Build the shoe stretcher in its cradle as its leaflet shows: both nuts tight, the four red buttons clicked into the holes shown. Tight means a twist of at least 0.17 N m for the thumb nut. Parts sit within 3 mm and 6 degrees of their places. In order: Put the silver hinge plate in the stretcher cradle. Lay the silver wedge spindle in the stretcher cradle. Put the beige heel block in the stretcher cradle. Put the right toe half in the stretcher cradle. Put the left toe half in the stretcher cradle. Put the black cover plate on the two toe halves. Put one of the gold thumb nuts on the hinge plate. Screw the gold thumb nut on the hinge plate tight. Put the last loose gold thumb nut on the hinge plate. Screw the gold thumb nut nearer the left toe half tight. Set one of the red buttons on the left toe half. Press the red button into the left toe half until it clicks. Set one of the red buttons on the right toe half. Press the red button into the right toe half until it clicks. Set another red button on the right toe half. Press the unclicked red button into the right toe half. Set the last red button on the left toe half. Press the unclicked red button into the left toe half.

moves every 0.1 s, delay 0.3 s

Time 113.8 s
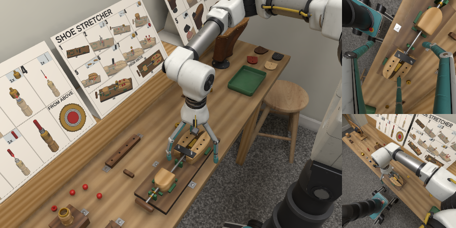C544 R519686405499600500416500554164t500408700i575543701m425543701e563590479

R500494499t500505500i494496500m506496500
R500486499500498500500t500511500i489494500m511494500
R498478507500495500500t500512500i490494500m510494500
R495476522501491500500t500512500i490494500m510495500
R491481541501487500500t500512500i490494500m510494500
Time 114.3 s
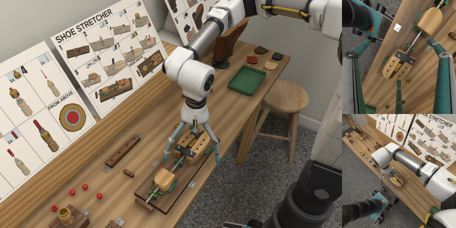C544 R519686405499600500416500554175t500405699i582547700m418547700e563590479

R487491556500485500500t500512500i490494500m510494500
R485499564500484500500t500512500i490494500m510494500
R484504567500484500500t500512500i490494500m510494500
R484507567501483500500t500512500i490494500m510494500
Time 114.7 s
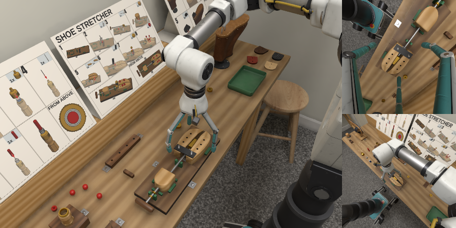C544 R517679411499600500412499547143t500422700i567538700m433539700e567585482

R484510566501483500500t500512500i490494500m510494500
R487520556501483500500t500512500i490494500m510494500
R492534539501483500500t500512500i489494500m510494500e506510501
R496541520501486500500t500512500i489494500m510494500e500515498
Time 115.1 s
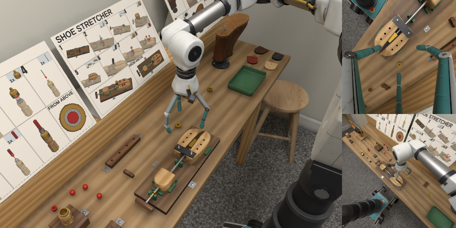C544 R512680433500600500404500529112t500438700i554531700m446531700e578583488

R498537507501490500500t500512500i489494500m510494500
R499526500t500512500i490494500m511494500
Rt500512500i490494500m511494500
Rt500512500i489494500m511494500
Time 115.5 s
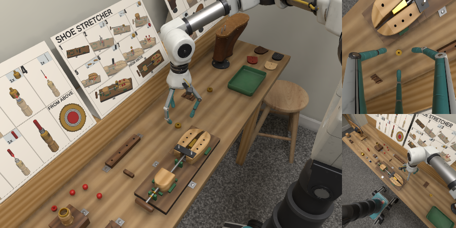C544 R508689449500600500401500511082t500454700i541523700m458524700e581586489

R501500499t500510500i489494500m511494500
Rt500505500i495498500m505497500
Rt500503500i496498500m505497500
Rt500506498i493496498m507496498
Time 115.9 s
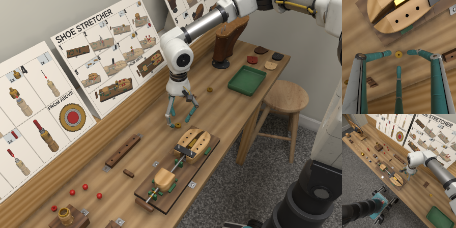C544 R508696449500600500400500506051t500470700i528516700m471516700e580589488

Rt500503499i497498499m503498499
Rt500499500i501500500m499500500
Rm497502501
Rt500498501i502501501
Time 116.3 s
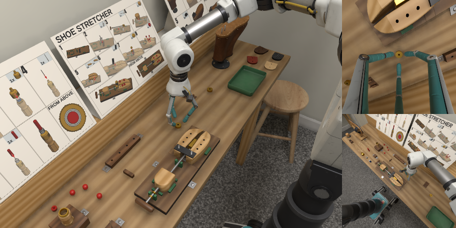C544 R508696449500600500400500506034t500477699i520512699m480512699e580589489

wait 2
R501504497
R501509496
R501513496
R501513497
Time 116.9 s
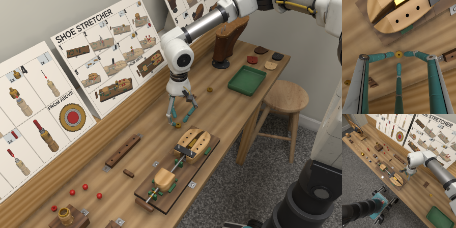C544 R508696449500600500400500506035t500476700i521512699m479512699e580589489

R501512498
R501511498
hold
hold
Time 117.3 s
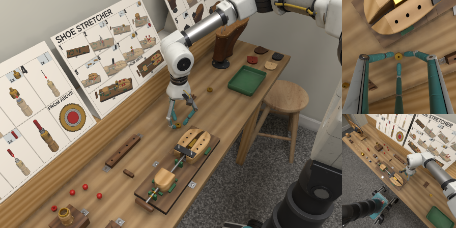C544 R508700449500600500400500506035t500476700i521512699m479512699e579591488

hold
hold
Rt500505500i496498500m504498500
hold
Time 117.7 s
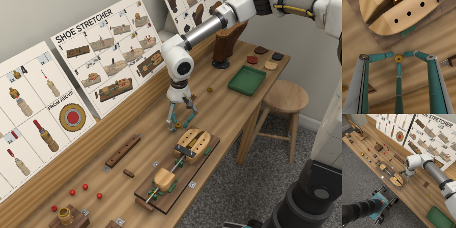C544 R508703448500600500400500506035t500476700i521512699m479512699e579593487

R501499499t500505500i496498500m504498500
Rt500505500i496497500m504498500
Rt500505500i496497500m504498500
Rt500505500i496497500m504497500
Rt500504499i496498499m504497499
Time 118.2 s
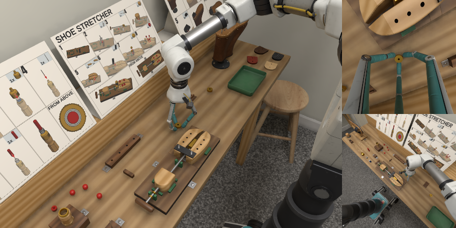C544 R508703448500600500400500506026t500482700i517510699m483510699e579593487

Rt500511496i486492495m514491495
Rt500519492i477487489m523486489
Rt500517493i478487490m523486490
Rt500512496i482490493m519489492
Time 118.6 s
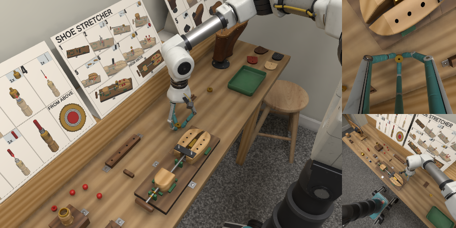C544 R509703448500600500400500506021t500484700i515508700m484510700e579593487

hold
R500497498i482490493
R500489498500499500500m520490492
R501478497500497500500
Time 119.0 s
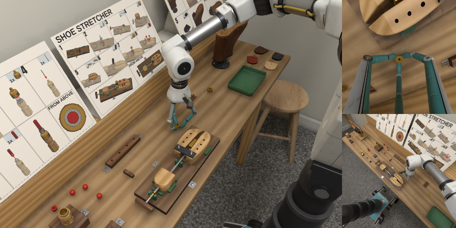C544 R509703448500600500400500506019t500486699i513508699m485509699e579593487

R502461493500491500500
R504450485500485500500
R507454465500481500500
R510467445500479500500
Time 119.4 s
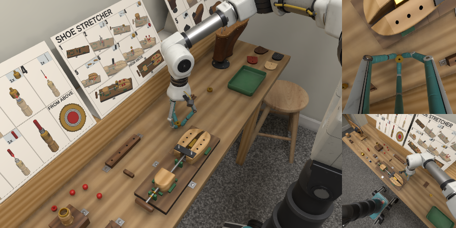C544 R509699448500600500400500504019t500486699i514508699m485509699e579591488

R512479431500479499500
R513484428500479499500e468493485
R513486430500480499500e467495483
R513488436500481500500
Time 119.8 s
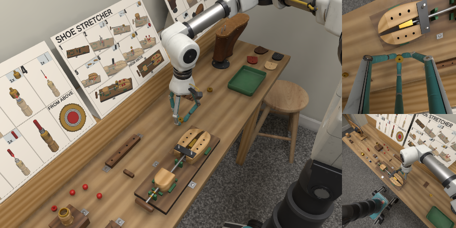C544 R511686436499600500401499483019t500486699i514508699m485509699e579585489

R511496450500486500500i481492493
R508504466500490500500
R505507482
hold
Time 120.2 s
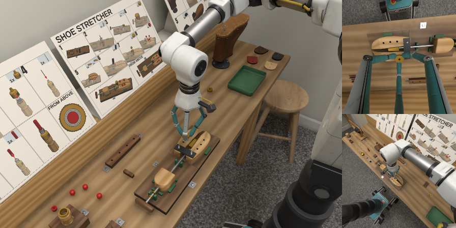C544 R515681414500600500408500461019t500486699i514507699m485509699e567583483

R500501498499500500500
R500499499
hold
Rm521491491
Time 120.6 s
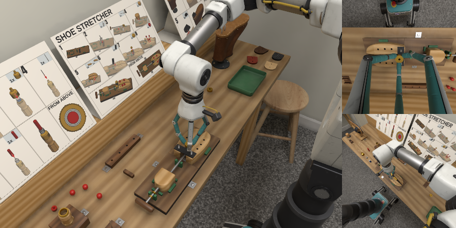C544 R517683408500600501411500455019t500486699i513508699m485509699e562585479

R502500496500500499500
R505502492499500498500
R507504490
R507505490498500498500
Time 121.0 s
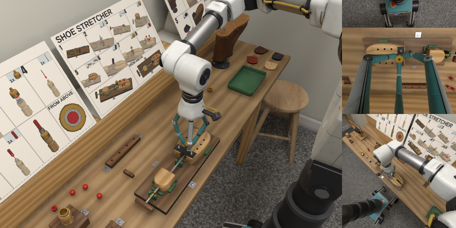C544 R517683408500600500410500456019t500486699i513508699m485509699e563585479

R505505492
R503503495
hold
hold
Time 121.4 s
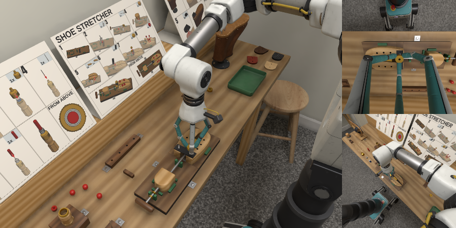C544 R519685405502600498410501456019t500486699i514508699m485509699e562586479

hold
R501500498
R502501498
R502502498
R501503498t500511497i480492492m521491492
R501503499
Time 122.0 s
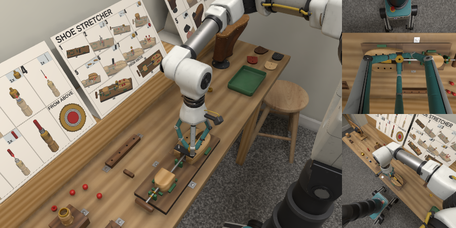C544 R519685405503600498410501456019t500486699i514508699m485509699e562587478

R500503499
R501503499t500512496i479491492m522490492
R500503499500500499500t500514495i476490490m525489490
Rt500516494i474488489m527487489
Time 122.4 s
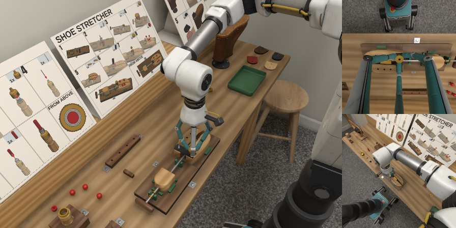C544 R520686404503600497410501456019t500486699i513508699m485509699e562588478

Rt500517494i473488488m528487488
R501502499
Ri472488488
R501500499
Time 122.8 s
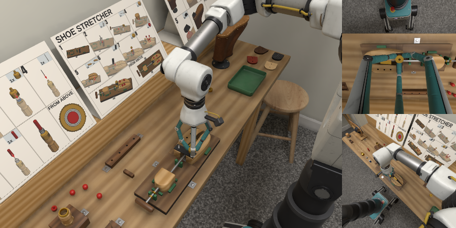C544 R520687404503600497410501456018t500487699i513508699m485509699e562588478

R501497499
R501495499
hold
Rt500510497i480493492m520492493
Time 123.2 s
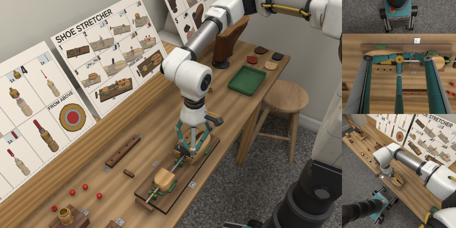C544 R520687404503600497410502456018t500487698i513508699m485509699e562588478

hold
Rm521491492
Ri479492492
hold
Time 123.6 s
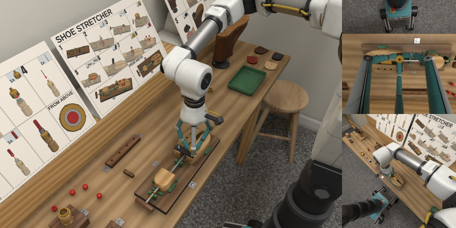C544 R520686404503600497410502456018t500487698i513508699m485510699e562588478

R500499499499500501500
R500499499498500501500
R499499500497500501500
R499499500496500501500
R499500501496500501500
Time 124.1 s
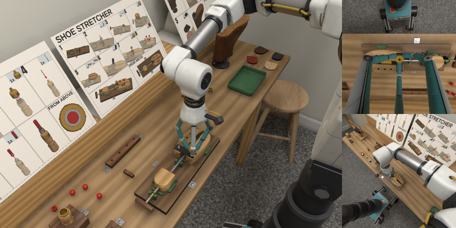C544 R520686404503600497410502456019t500487699i513509699m485510699e562588479

hold
R500500499498500500500
Rt500509497m522491491
hold
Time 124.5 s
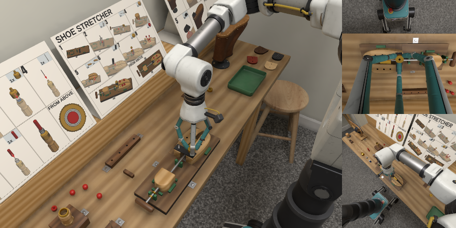C544 R520686404502600492410498456019t500487699i513509699m485510699e565588480

R501499499
hold
hold
hold
hold
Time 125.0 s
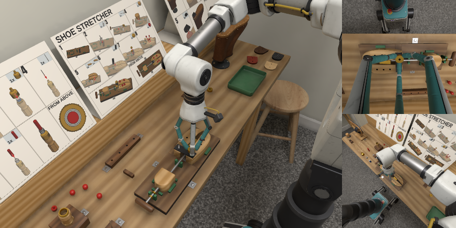C544 R519686404502600491410498456019t500487699i513509699m485510699e566589481

R501500499
R501501499
R501502499
R501502499
R500502498
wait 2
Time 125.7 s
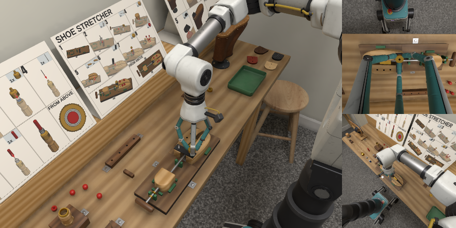C544 R520686405502600491410498456019t500487699i513509699m485510699e566589481

hold
R500501499t499508498i479491491m523491491
R500503499
hold
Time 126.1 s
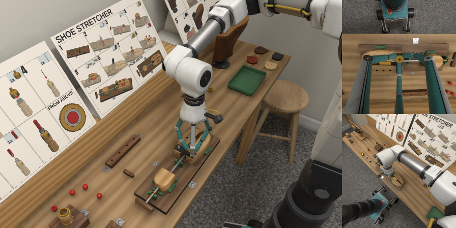C544 R520687404502600491410498456019t500487699i513509699m485510699e566589481

hold
hold
hold
Rt500505498i489496496m512495496
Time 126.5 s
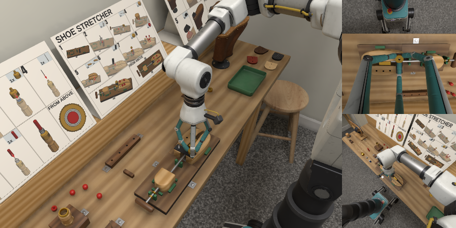C544 R520688404502600491410498456019t500486699i513508699m485510699e566590481

Rt500501500i500500501m500500501
Rt500499500i501500500m499500500
Rt500498500i501501500m499501500
Rt500497500i501501499m499501499
Rt500497500i501501500m498501500
Rt500497500i503502500m497502500
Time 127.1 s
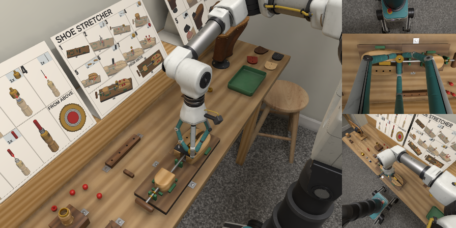C544 R520688404502600491410498456022t500485699i515509700m484510700e566590481

Rt500497500i502501500m498501500
Rt500497500i502501500m499500500
Rm500499500
hold
R501499499t500499500
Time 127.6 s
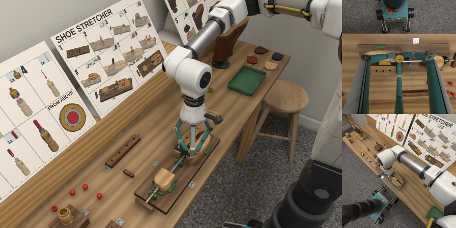C544 R520688404502600491410498456030t500480699i518511699m481512699e566590481

R501500499501499500500
R501500498502499501500
R500501497504498501500
R499501496506497502500
R499500496506497501500
R499499496506497501500
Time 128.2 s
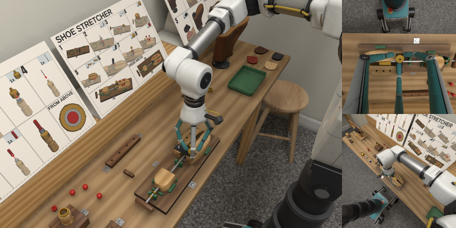C544 R520688405502600492411498455032t500478699i519511699m481511699e566590481

hold
R500499498503499501500
hold
hold
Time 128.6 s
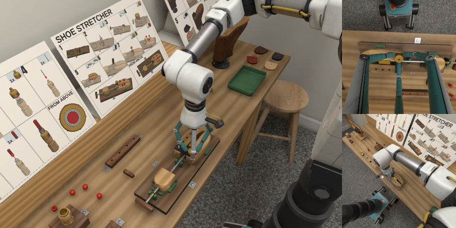C544 R519689404500600499412500452032t500478699i519511699m481511699e562589478

R500499499500500500500
hold
hold
Rt500502500i498499500m502499500
Rt500504500i496498500m504498500
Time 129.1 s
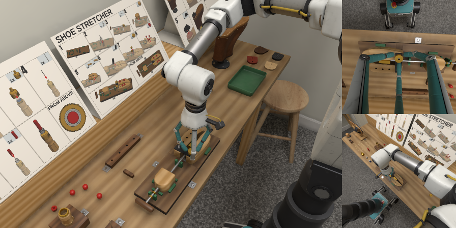C544 R519689404500600500413500451032t500478699i519511699m481511699e561589477

Rt500504500m504498500
Rt500504500i496498500m504498500
Rt500504500i496498500m503497500
Rt500505500i500499500m499500500
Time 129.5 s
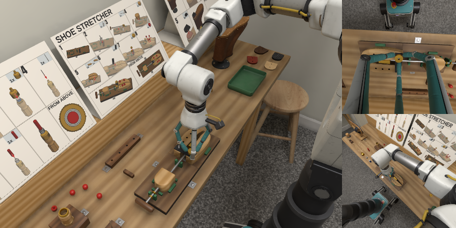C544 R519689404500600500413500451028t500480699i517510699m483510699e561589477

Rt500506498i491495497m508495497
Rt500513494i482489492m519489492
R500499498500504500500t500519492i474485488m527485488
R500499498500524500500
R501498498500546500500i474487489m525486489
R501498499500564500500
R501498499500571500500
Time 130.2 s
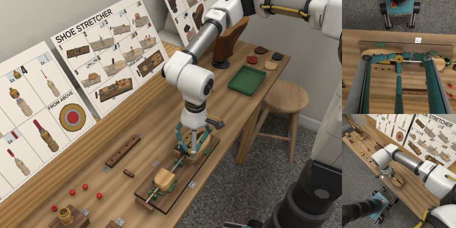C544 R519689404500600500412500452019t500485698i514507699m486508699e561589477

R500499499501573500500
R500499499501574500500i473488488e506512502
R500499499501574500500
R500499499500574501500
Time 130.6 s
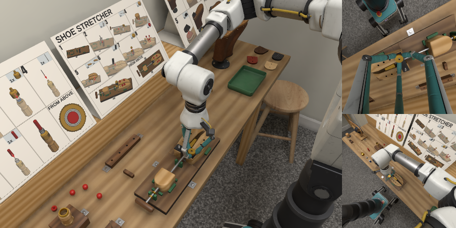C544 R519689404500600500401500511018t500485698i514507699m487509699e563592478

R500499499500574501500
R500499499500574501500
R501499499500574500500t500517494i473489489
R501499499500574500500
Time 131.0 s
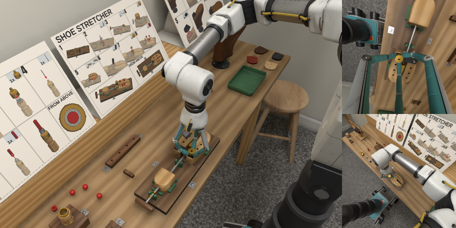C544 R519689404500600500443500582018t500485698i514507699m486508699e564597478

R501499499500574500500
R501499499501574500500
R501499499501574500500
R500499499500574500500
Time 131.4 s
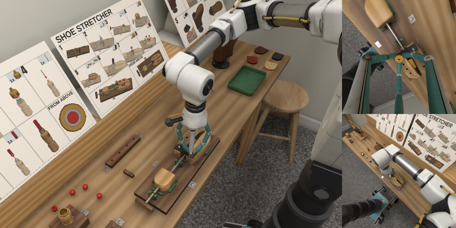C544 R519689404500600500524500597018t500485698i514508699m486508699e567603478

R500499499500574501500e510516498
R500499499500574500500
R500499498501574500500
R500499498501574500500i472489489m526487489
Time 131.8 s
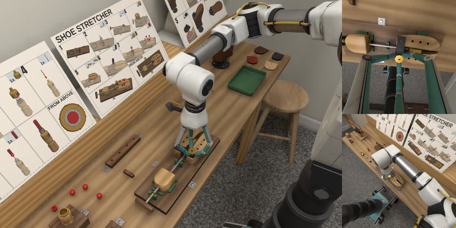C544 R519689405500600500589500546018t500485698i514508699m486508699e570609477

R500498498501574500500
R501498499500574500500
R501498499500573500500
R501499499500573501500
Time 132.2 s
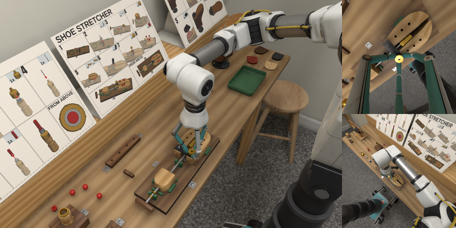C544 R519689404501600500593500463018t500485698i514508699m486508699e572615475

R500498499501574500500
R500498499501570500500
R500498499501551500500
Rt500516495i472489488m527487489
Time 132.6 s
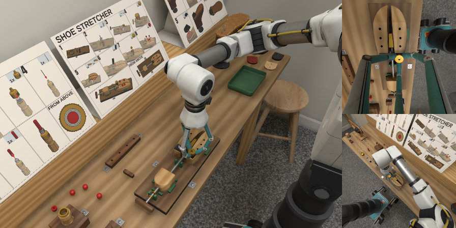C544 R519689404500600499534499406018t500485698i513508699m486508699e576623473

hold
hold
hold
R500499498500500500500
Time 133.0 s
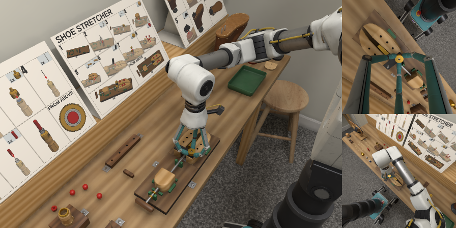C544 R519689404500600500471500404018t500486698i513508699m486509699e578629470

hold
Rt500515495m528488488
R500498498
hold
hold
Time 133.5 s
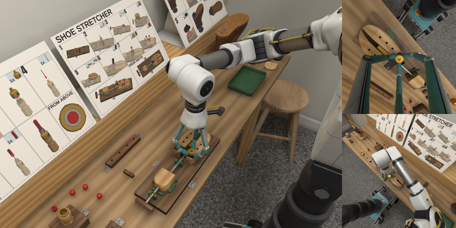C544 R519689404500600500469500405018t500486698i513509699m486509699e578629469

R500498498500496500500t500508498i485494495m514494495
R500499498500489500500t500501500i500500501m500500501
R500499498500470500500t500499500i501501500m499501500
R500499499500451500500t500499500i501501500m499501500e494481511
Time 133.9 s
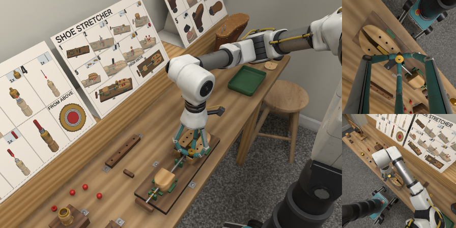C544 R519689404500600500469500405018t500486698i513509699m486509699e578629469

R501499498500436500500t500499499i502501499m499502499
R501499498500430500500t500498499m498502499
R501499498500429500500i502501500
R500499499500428500500t500498500
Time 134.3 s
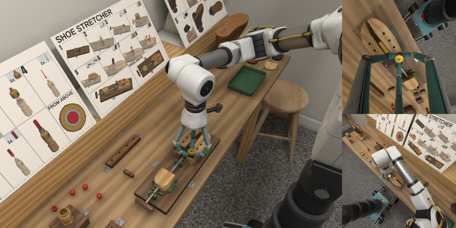C544 R519689404500600500496500400023t500483699i515510700m484510700e577626471

R500499499500428500500t500499500
R500499499500428500500i501501500
R501499499500428500500t500499501i502500500m499500501
R500499499500428500500t500498501i502500500
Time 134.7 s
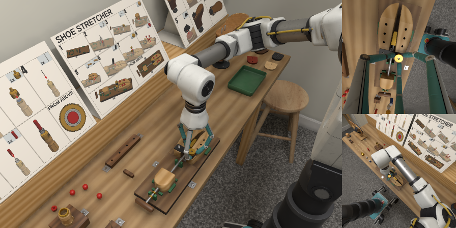C544 R519689404500600500570500428028t500481698i517511699m482512699e573619474

R501499499500428500500
R501499499500429500500
R501499499500429500500
R501499499500428500500e493479504
